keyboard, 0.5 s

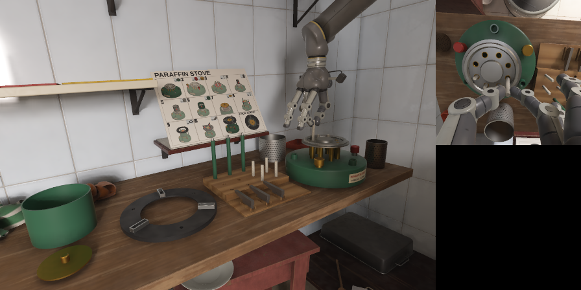R 324 149 833, -1 100 1, -88 -1 -48, 5, tips 0 -16 176, 30 95 176, 0 12 178, -30 95 176. Base. Camera 355, -2 25 97, 100 6 0

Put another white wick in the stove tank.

> f13 x5
